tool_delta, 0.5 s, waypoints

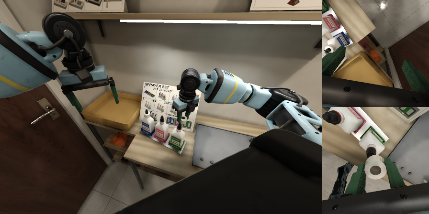R 111 392 374, 1 100 -1, 88 0 47, 37. L -220 236 299, 0 100 0, -93 0 -37, 110. Base. Camera 640, 0 65 76, 100 0 0

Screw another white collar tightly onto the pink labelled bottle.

R599439497500501438490 L500500500 B500500500
